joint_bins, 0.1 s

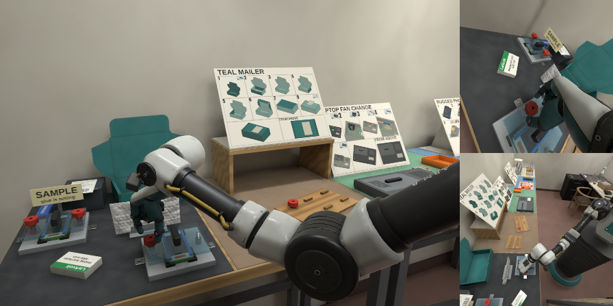R joints 43 -1 70 -5 -75 7, 659 -236 70, 1 1 -100, 99 -13 1, 28, tips 15 17 124, 15 76 126, 7 43 74, -10 41 64, -21 39 59. Torso joints 372. Base. Camera 197 208 427, 47 -84 -27, -88 -48 -1

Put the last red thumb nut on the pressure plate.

129 128 129 128 126 128 74 128 128 128 128 128 128 128 128 128 128 128 128 128 128 128 128 128 128 128
